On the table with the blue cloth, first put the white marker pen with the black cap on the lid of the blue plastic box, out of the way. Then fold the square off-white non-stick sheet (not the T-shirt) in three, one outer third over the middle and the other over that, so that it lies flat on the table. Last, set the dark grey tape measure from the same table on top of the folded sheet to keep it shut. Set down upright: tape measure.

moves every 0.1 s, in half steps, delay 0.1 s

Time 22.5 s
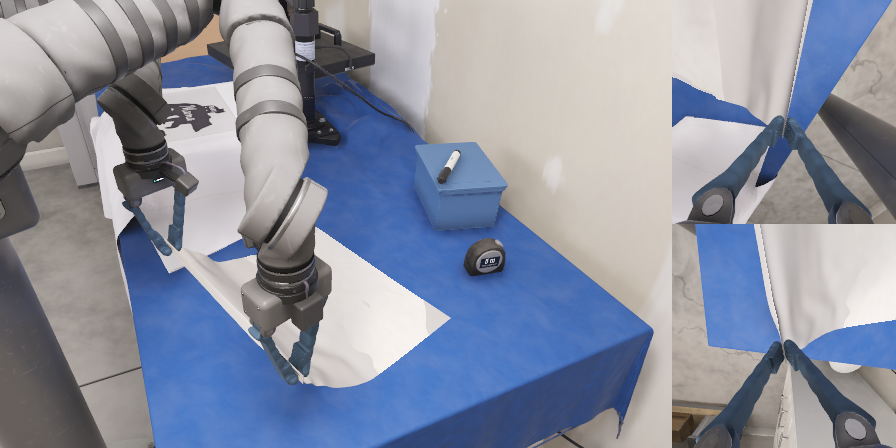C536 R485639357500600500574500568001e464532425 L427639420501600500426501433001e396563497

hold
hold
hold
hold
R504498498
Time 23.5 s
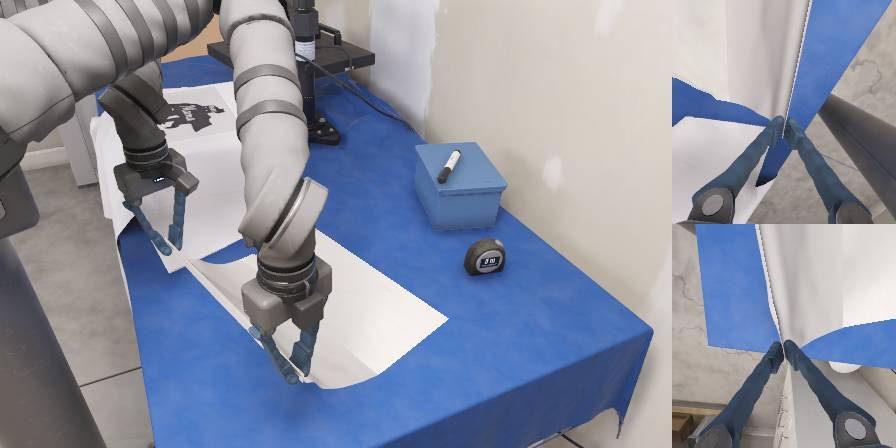C536 R485639357500600500574500568001e464532425 L427639420500600500426500433001e396563497

hold
hold
hold
hold
hold
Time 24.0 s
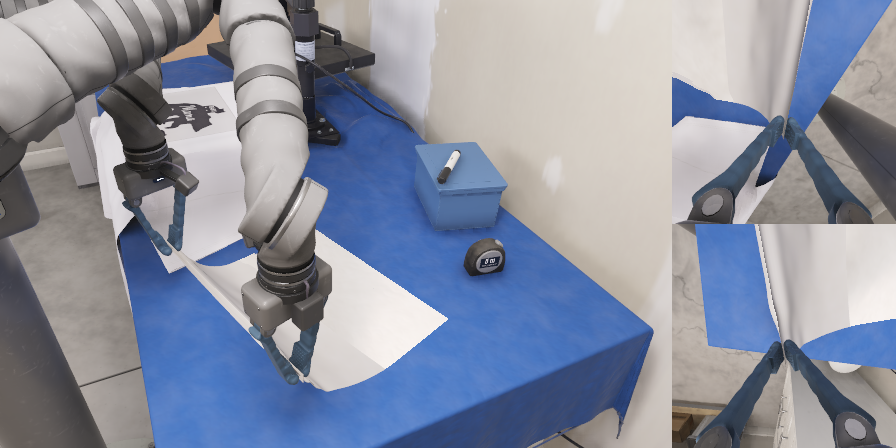C536 R485639357500600500574500568001e464532425 L427639420501600500426501433001e396563497

hold
hold
hold
hold
hold
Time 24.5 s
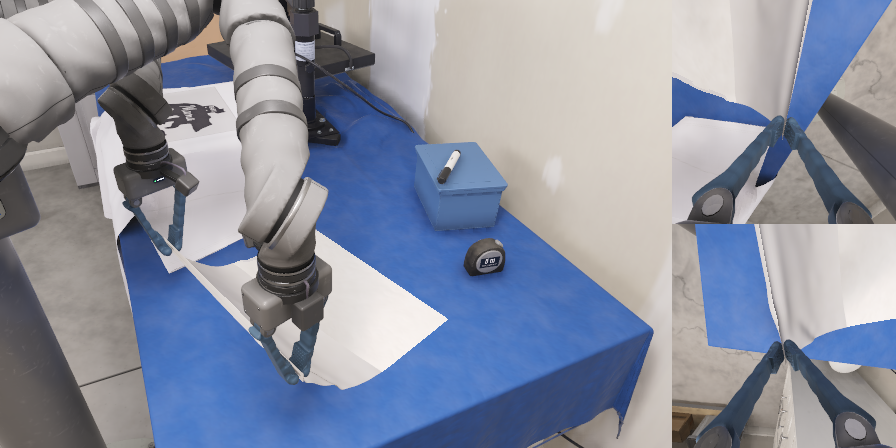C536 R485639357500600500574500568001e464532425 L427639420500600500426500433001e396563497

hold
hold
hold
hold
hold
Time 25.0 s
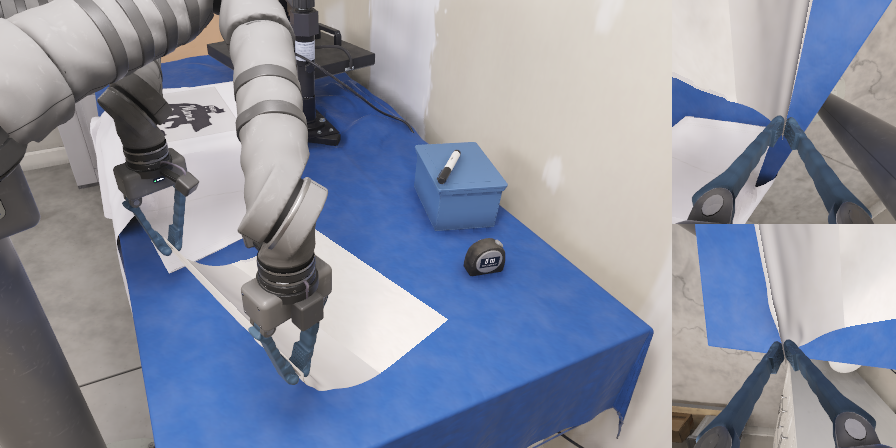C536 R485639357500600501574500568001e464532425 L427639420500600500426500433001e396563497

hold
hold
hold
hold
hold
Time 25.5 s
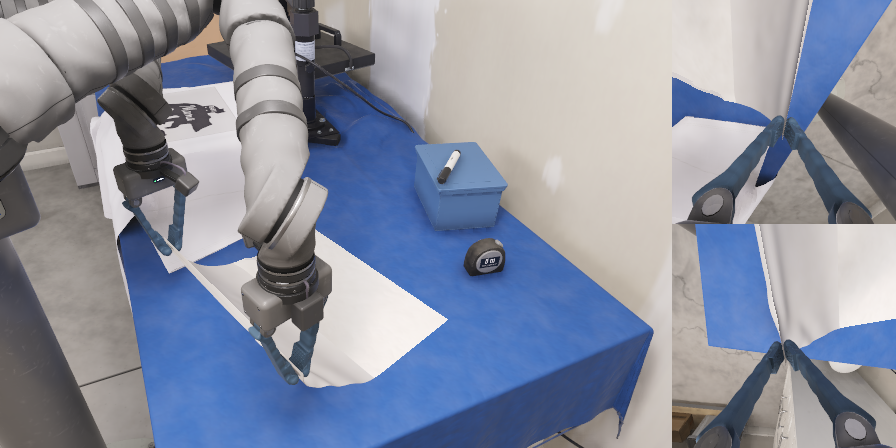C536 R485639357500600500574500568001e464532425 L427639420500600500426500433001e396563497

hold
hold
hold
hold
hold
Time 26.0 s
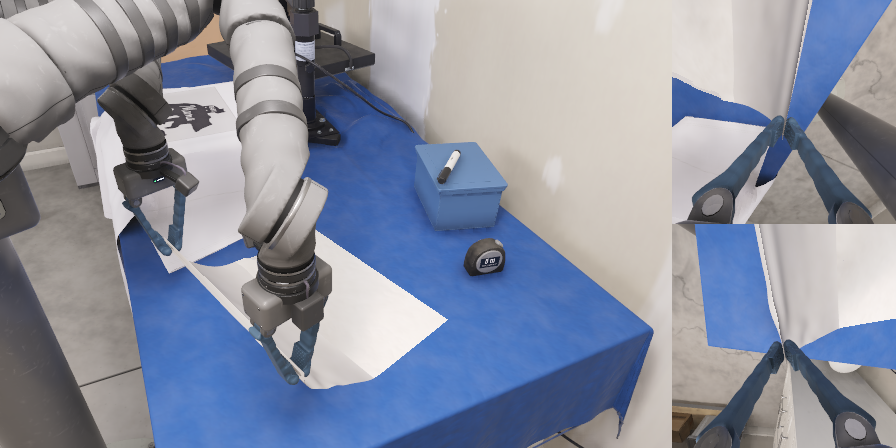C536 R485639357500600500574500568001e464532425 L427639420500600500426500433001e396563497

hold
hold
hold
hold
hold
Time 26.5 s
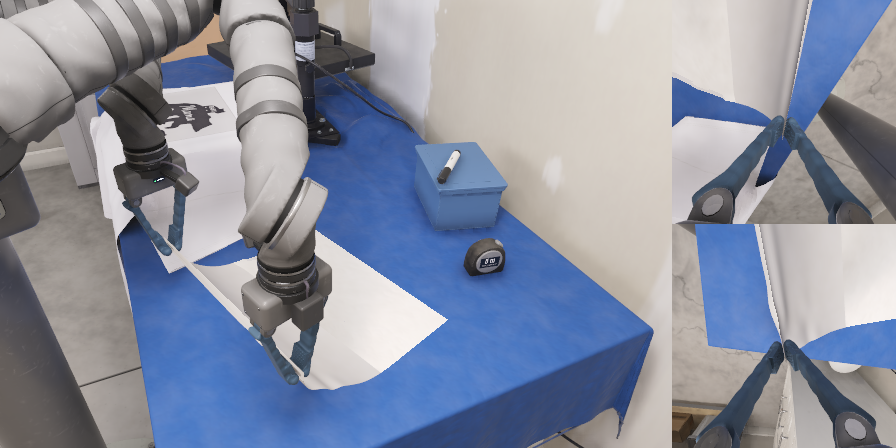C536 R485639357500600500574500568001e464532425 L427639420500600500426500433001e396563497

hold
hold
hold
hold
hold
hold
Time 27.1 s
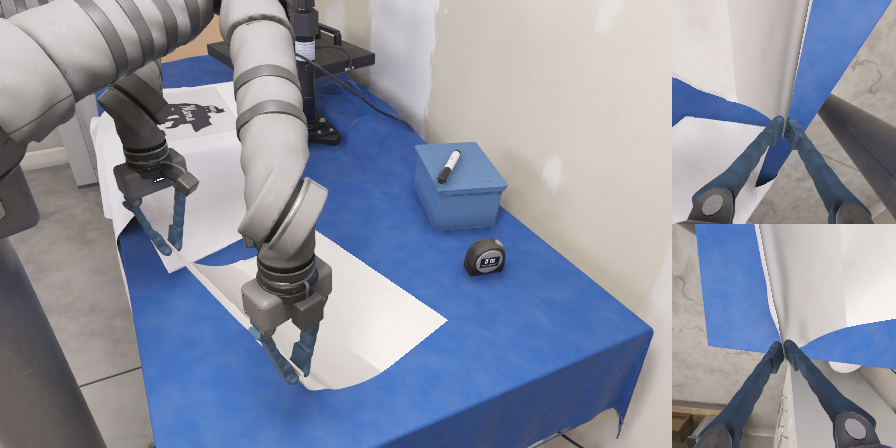C536 R485639357500600500574500568001e464532425 L427639420500600500426500433001e396563497

hold
hold
hold
hold
hold
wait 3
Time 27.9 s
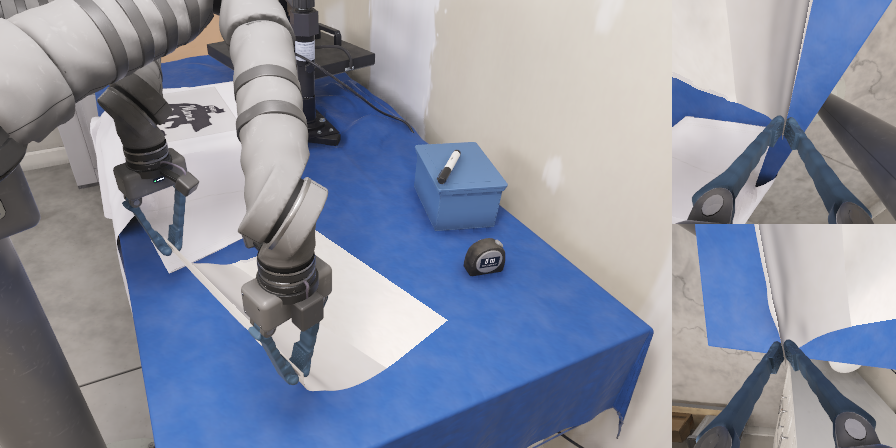C536 R485639357500600500574500568001e464532425 L427639420500600500426500433001e396563497

hold
hold
hold
hold
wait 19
R509498504495500504500 L503500509497500505500
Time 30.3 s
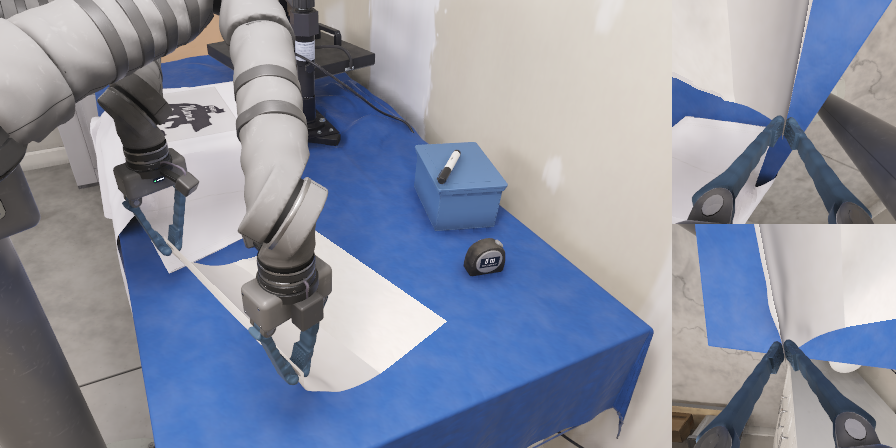C536 R485639357500600500574500568001e464532425 L427639420500600500426500433001e396563497

R517498511493500507500 L510500517493500507500
R523498516491500510500 L519500522491500510500
R525498517489500509500 L520498523489500512500
R525498517488500511500 L520498523489500512500
R524498518488500511500 L519498522489500512500
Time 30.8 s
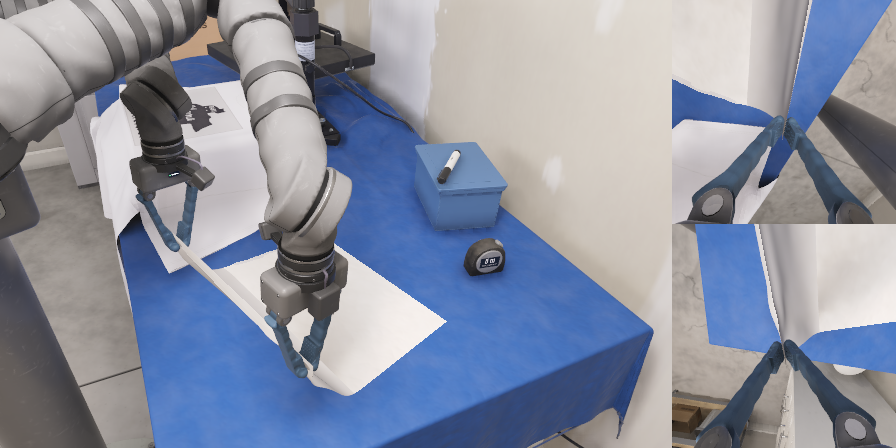C536 R488639359494600495574507567001e461533428 L430639423495600495426493433001e394564499

R525498520488500511500 L519500525489498512500e487514513
R525498517489500512500 L520500523489498512500
R527498518489500512500 L520500523488500514500
R525498517488500511500 L519500522488500514500
R525498517487500513500 L519500522488500514500
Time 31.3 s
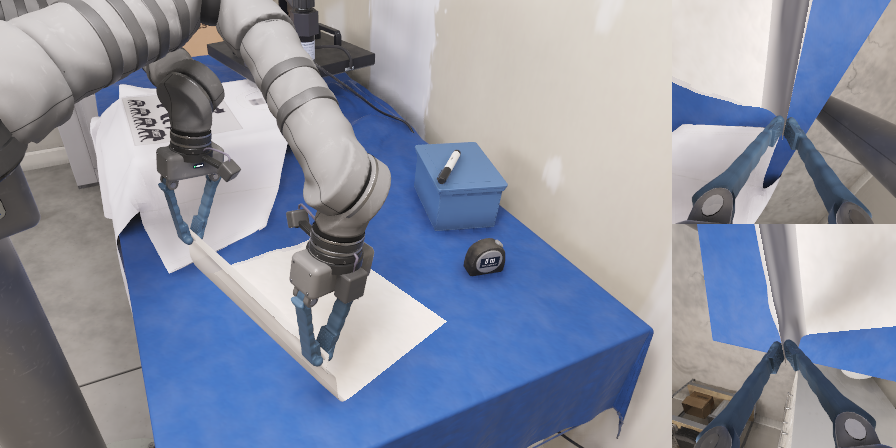C536 R493639364485598488572519566001e457536430 L435639427486598487428481434001e392566501

R523498516485500514500e499514502 L519500522488500514500
R525500517488500511500 L520500523489500512500
R525500517490500508500 L520502523492500509500
R524502518494500506500 L520502523493500507500
R525502517494500506500 L520504523496500507500
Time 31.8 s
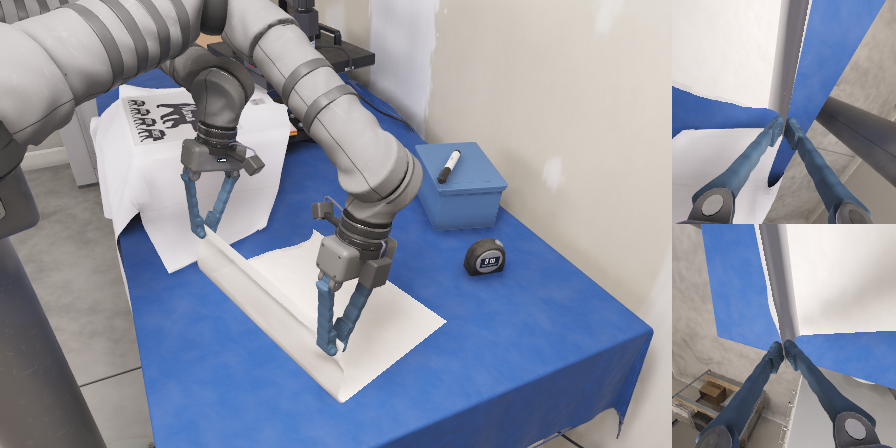C536 R497639368477595480570530564001e457539431 L439639432478595479430470436001e392566501

R525504517494500506500 L520506523496500507500
R523504516494500506500 L519506522496500507500
R518504512495498504500 L512504518
R511502505
hold
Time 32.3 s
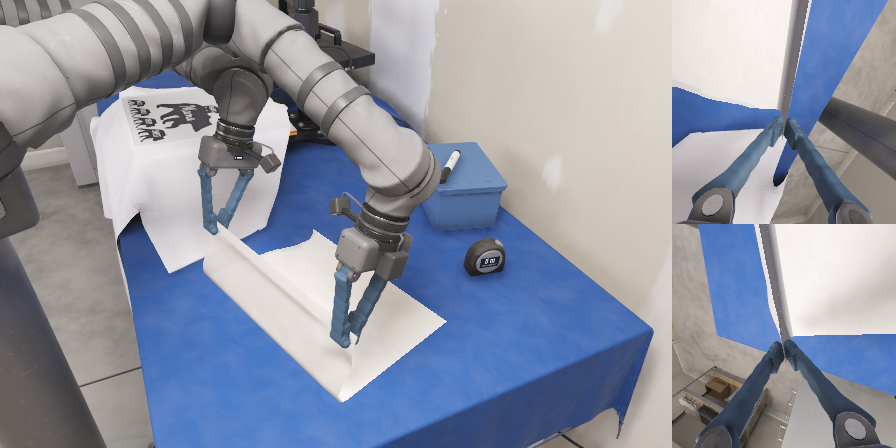C536 R502640372474593476569536563001e458542431 L443640435474594476431465437001e393566500

hold
hold
hold
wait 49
R511504502499500502500 L506506509498500503500
R518510510496500502500 L513512516497500505500
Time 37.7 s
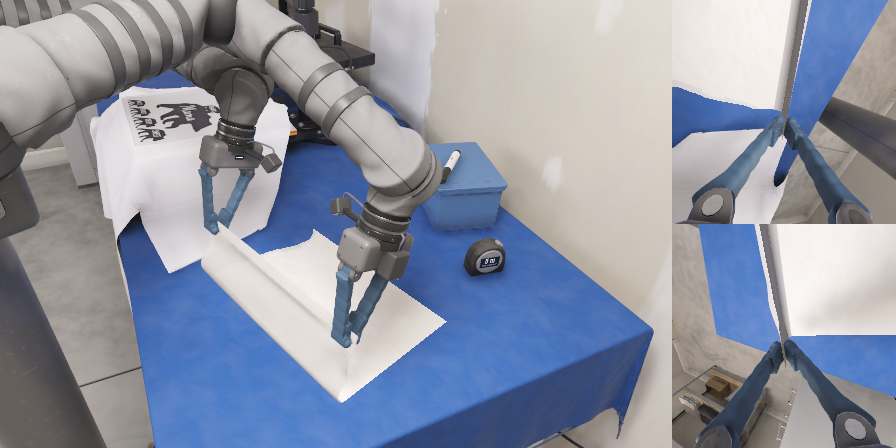C536 R502640372474593476569536563001e458543431 L443640435474594476431465437001e393566500

R522516515495500504500 L519518522496500507500
R522518517494500506500 L519520522
R523518516 L519520522497500505500
R523520516495500504500 L519520522495500504500
R523520516496500502500 L519522522495500504500
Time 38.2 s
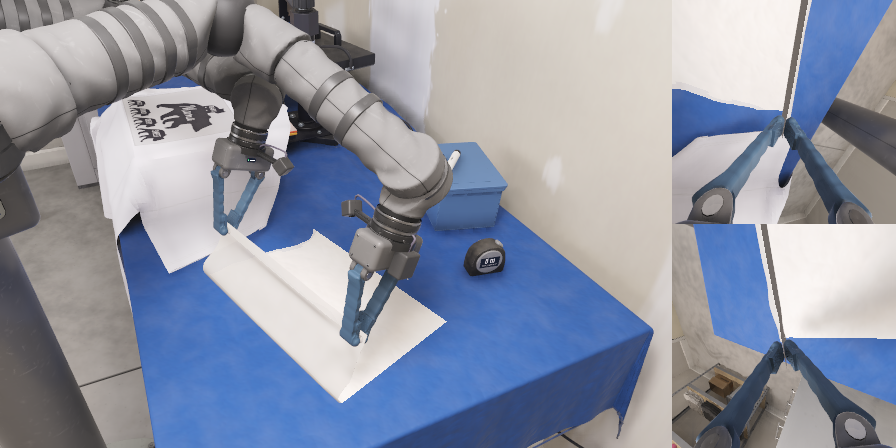C536 R505643375471592473567540562001e459547430 L447643439471592474432461438001e395568497

R523520516496500502500 L519522522
R523522516 L520524521
R523524513 L518524520
R520526513 L517528518
R518526512 L515528520
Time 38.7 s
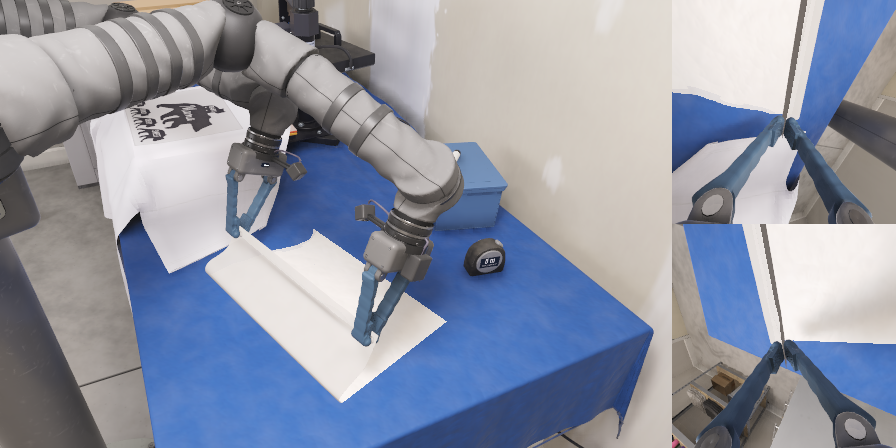C536 R509648379469591471567542561001e462552429 L451648442469591471433458439001e397570494

R518526512500500500500 L515530517
R518528510 L513530516
R516530508e515518488 L512532515
R514532507 L512532515
R514532507 L510532514
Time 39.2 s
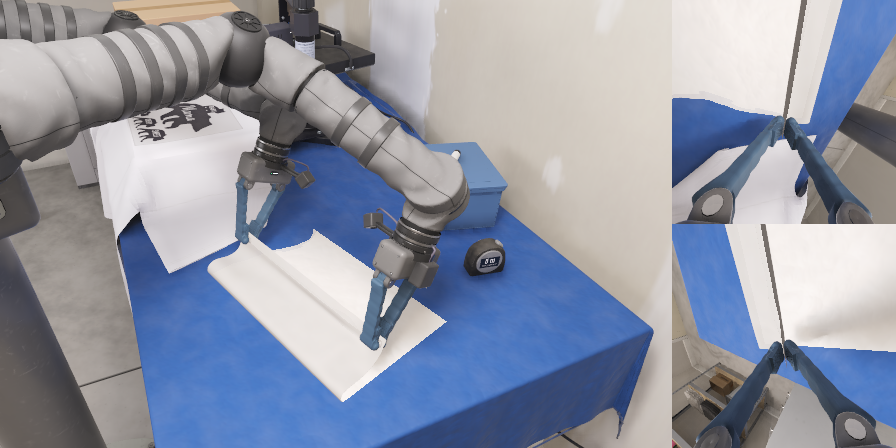C536 R513654382468590471566543561001e464556427 L454654445469591471433458439001e399572491

R513532506 L509534511
R513532506 L509534511
R511532505 L508532510
R509522501 L506522509
L501514506502500501500
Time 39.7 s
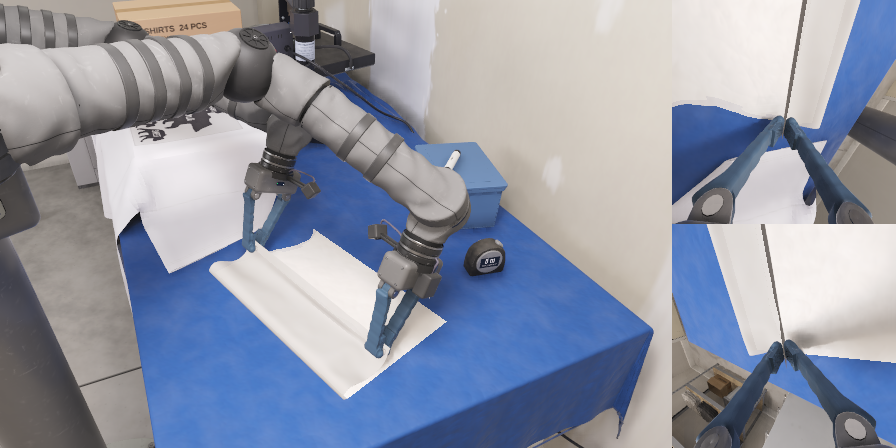C536 R515661384468590471566543561001e466561425 L456661447469591471433458439001e400576488

L499506504
hold
hold
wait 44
R502498497500500500533 L499500504500500500533
hold
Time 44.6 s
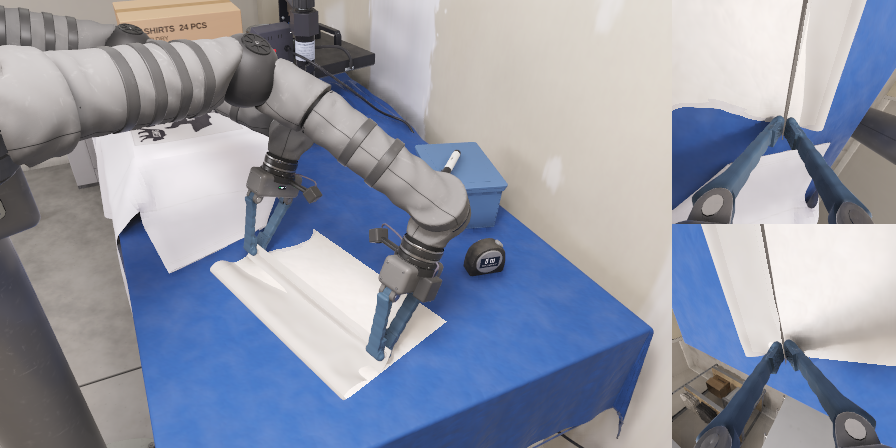C536 R515662384469591472567542562001e466562425 L457662448469591472433458439001e401576486

hold
hold
hold
hold
hold
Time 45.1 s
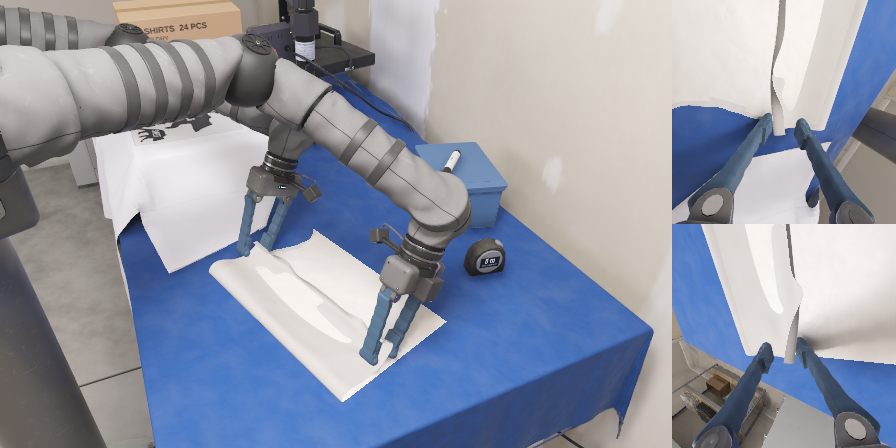C536 R515662384469591472566542562034e466562425 L457662448469591472433458439034e400576487

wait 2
R510492509503500495500 L512492508503500495500
R521484519509500490500 L522484517508500491500
R529478529512500486500 L531476526512500486500
R532478531513500485500 L533476530515500486500
R536482536513500485500 L536480532513500485500
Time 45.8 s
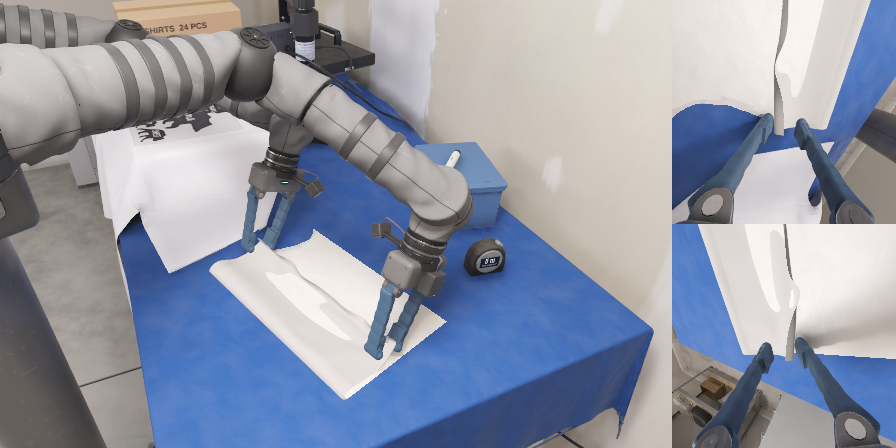C536 R518660386473593475568537563034e466560425 L459660450472593475431463437034e401574488

R539486539516500484500 L541488535516500484500
R550494548518500481500 L555494544518500481500
R562498559520500477500e508484496 L568500553520500477500
R571504567523500477500 L578504560521500476500
R573504571524500475500 L578506563522500474500
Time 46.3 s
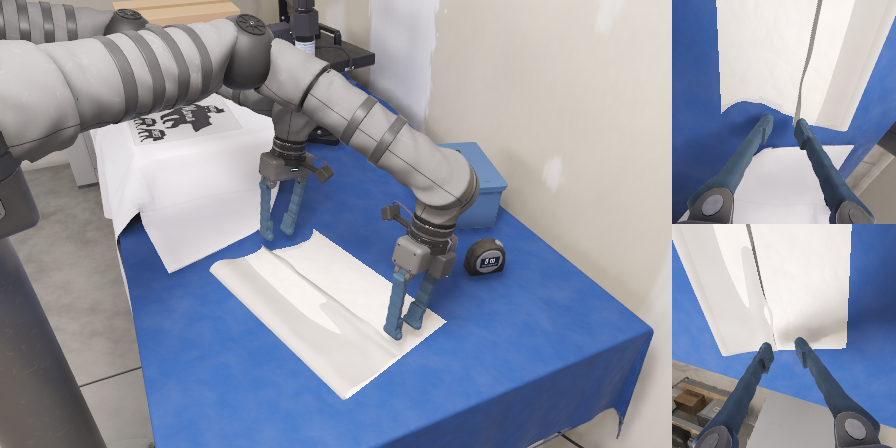C536 R527658395485598486572521566034e466556426 L469658459485598486428479434034e402570488

R564504563520500477500 L571504555520500477500
R552504552518500481500 L556502545518500481500
R532502531 L538502530
R516502516
hold
